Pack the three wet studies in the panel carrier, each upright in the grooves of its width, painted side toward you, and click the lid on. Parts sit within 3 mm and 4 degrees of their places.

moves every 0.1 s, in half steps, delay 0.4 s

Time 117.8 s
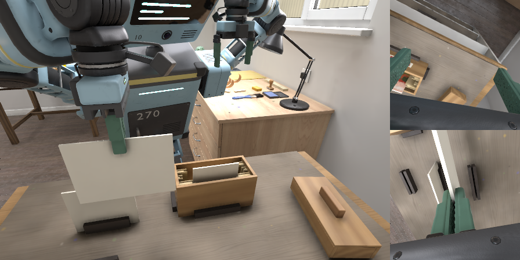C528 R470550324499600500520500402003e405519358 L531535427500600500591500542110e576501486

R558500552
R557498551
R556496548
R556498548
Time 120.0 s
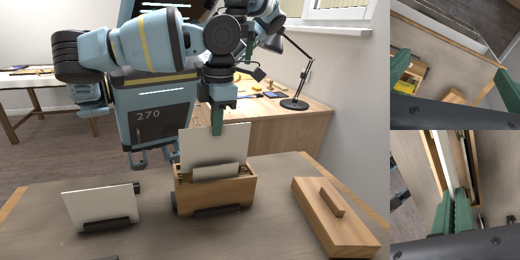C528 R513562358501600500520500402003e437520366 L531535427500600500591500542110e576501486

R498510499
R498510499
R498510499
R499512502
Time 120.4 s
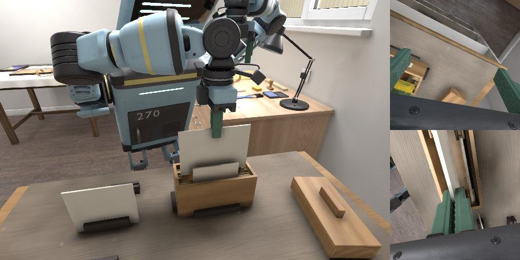C528 R512564358500600500520500402003e436520366 L531535427500600500591500542110e576501486

R500514500
R500514500
R500514500
R500512500
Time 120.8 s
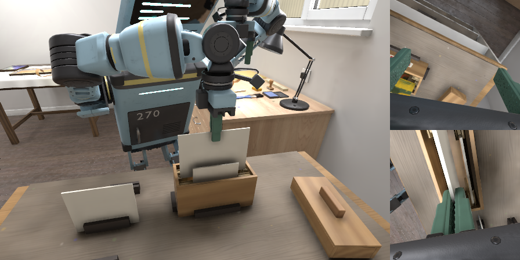C528 R512566358500600500520500402003e436521365 L531535427500600500591500542110e576501486

R502510501
R502506501
R500502500499500502500
hold
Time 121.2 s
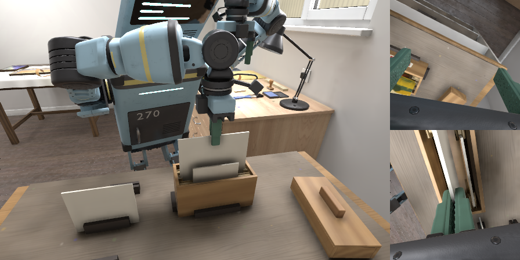C528 R512569358501600500520500402003e435522364 L531535427500600500591500542110e576501486

hold
R500502500
R500506500
R500514500
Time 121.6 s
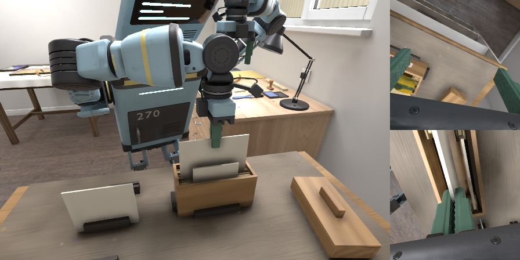C528 R512571358500600500520500402003e436523364 L531535427500600500591500542110e576501486

R499518502
R499522502
R500524500
R501528498
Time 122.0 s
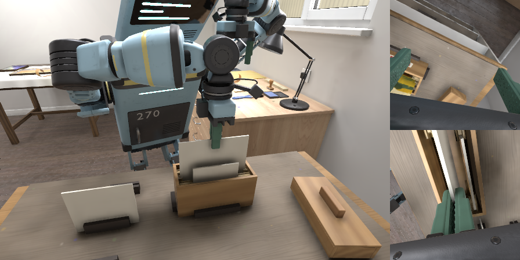C528 R512571358500600500520500402003e436523364 L531535427500600500591500542110e576501486

R500528500
R500528500
R501526498
R500526497
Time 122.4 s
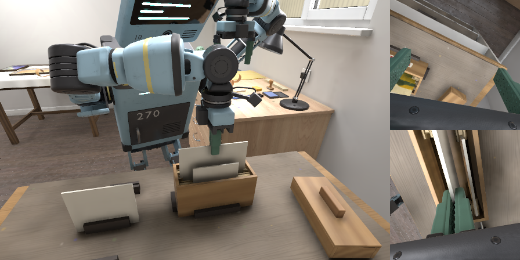C528 R512576358500600500520500402003e435525363 L531535427500600500591500542110e576501486

R498524499
R498522499e497502498
R498518499
R500512500
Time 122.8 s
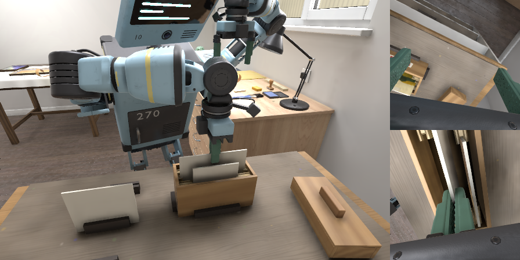C528 R512582358500600500520500402003e435528361 L531535427500600500591500542110e576501486

R500508500
hold
hold
R498502499500500500514
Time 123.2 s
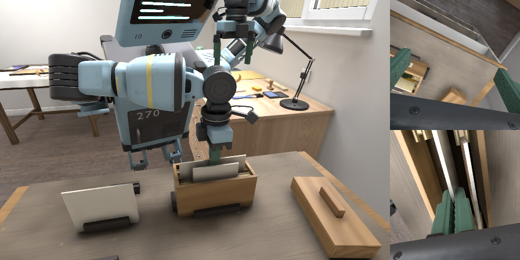C528 R512587358500600500520500402003e435529361 L531535427500600500591500542110e576500486

R498502499500500500510
hold
hold
hold
hold
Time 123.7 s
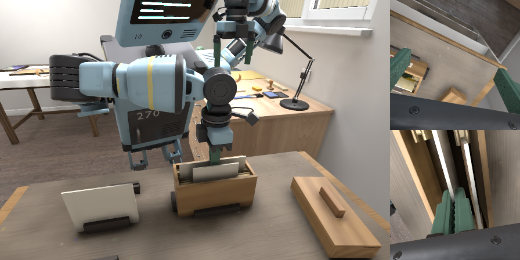C528 R512587358500600500520500402008e435530360 L531535427500600500591500542110e576500486

R503490500
R503480500
R503468500
R501462498
R500468500
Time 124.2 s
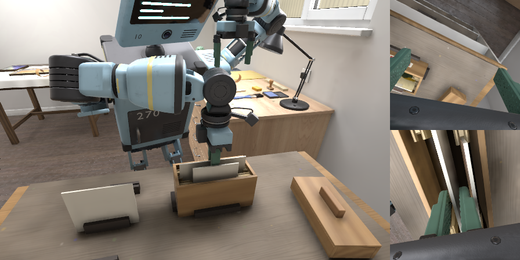C528 R512587358500600500520500402013e435530361 L531535427500600500591500542110e576500486

R500480503
R500492503
hold
R500500500
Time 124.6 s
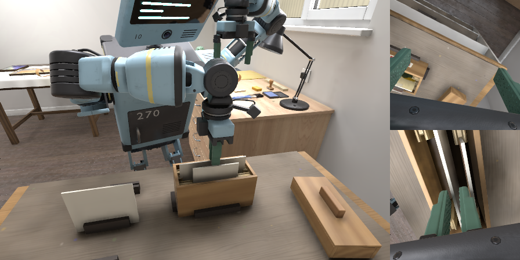C528 R512581357500600500520500402013e435527362 L531535427500600500591500542110e576500486

hold
R498498499
R492492497
R480484493
R461478486
R442478478501500498504
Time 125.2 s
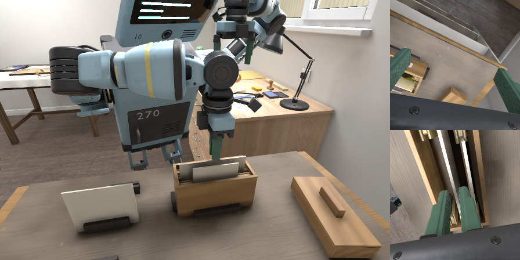C528 R512579358500600500520500402013e436526362 L531535427500600500591500542110e576500486

R421484472
R406492469500500500506
R403496470e409494483
R406496469502500501504e411496490
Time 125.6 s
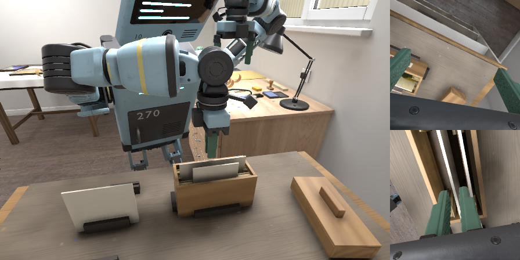C528 R508576356500600500520500402013e431525361 L531535427500600500591500542110e576500486

R407496467e411502493
R406498466499500502503e411504497
R404498465499500502500
R404502465
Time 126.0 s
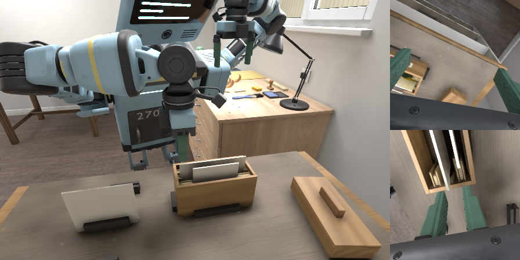C528 R487573349501600500520499402025e408523356 L531535427500600500591500542110e576501486

R406500466
R409500469
R424512472
R442526481500500500503
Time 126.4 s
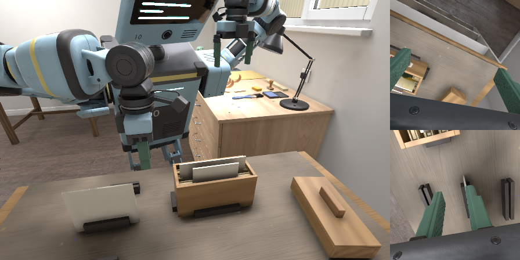C528 R469573343500600499520499402028e393524355 L531535427500600500591500542110e576501486

R467530488
R485524494e488504503
R496512499e496498502
hold
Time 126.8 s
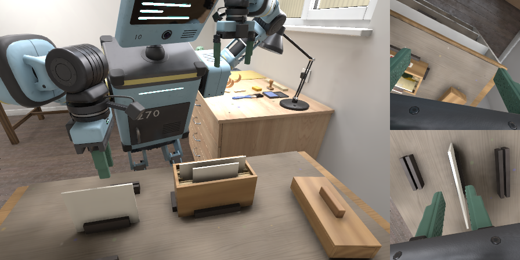C528 R449575335500600500520500402028e374530357 L531535427500600500591500542110e576501486

R500500500
hold
hold
hold
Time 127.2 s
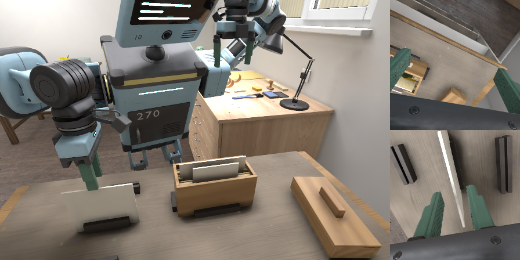C528 R446579334500600500520500402031e372531358 L531535427500600500591500542110e576501486

R500506500500500500497
R499514502500500500492
R498524503
R496532502500500500496
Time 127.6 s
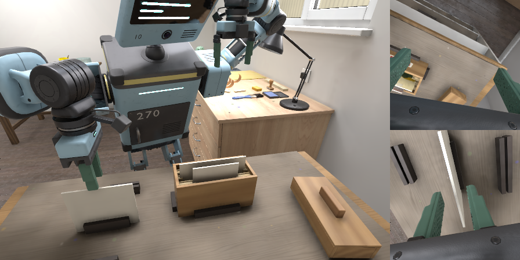C528 R446579334500600500520500402031e372531358 L531535427500600500591500542110e576500486

R497534500
R499532502
R500522500
R500516497
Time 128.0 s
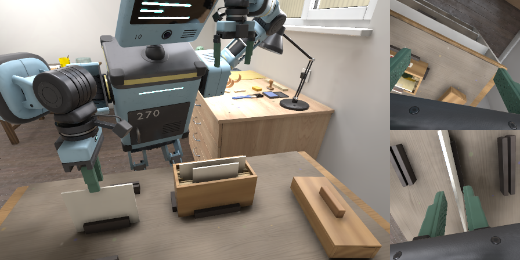C528 R445582335500600500520500402019e372532357 L531535427500600500591500542110e576500486

hold
R500502500
hold
hold
